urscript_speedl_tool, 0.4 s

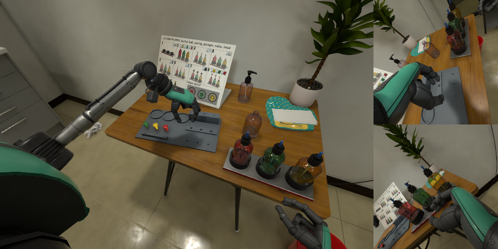R 238 486 158, -51 14 85, 86 0 51, 15, tips 15 32 124, 23 62 125, 6 62 125, -10 40 66, -21 39 60. L -26 416 447, 1 100 0, -99 1 -12, 33, tips 15 -23 125, 24 -71 126, 6 -71 125, -10 -40 66, -21 -39 60. Base. Head 27 39. Camera 1303, -4 71 71, 100 5 0

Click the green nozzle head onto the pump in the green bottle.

speedl(in_tool([0.000, 0.000, 0.000, 0.00, 0.00, 0.00]), a=5) # right
rq_move(214) # right
set_thumb([0.000, 0.000, 0.000]) # right
set_index([0.000, 0.000, 0.000]) # right
set_middle([0.000, 0.000, 0.000]) # right
set_ring([0.000, 0.000, 0.000]) # right
set_little([0.000, 0.000, 0.000]) # right
speedl(in_tool([-0.127, 0.177, 0.075, 0.00, 0.00, -0.33]), a=5) # left
rq_move(166) # left
set_thumb([0.000, 0.000, 0.000]) # left
set_index([0.000, 0.000, 0.000]) # left
set_middle([0.000, 0.000, 0.000]) # left
set_ring([0.000, 0.000, 0.000]) # left
set_little([0.000, 0.000, 0.000]) # left
set_base([0.000, 0.000, 0.000])
set_head([0.00, 0.00])
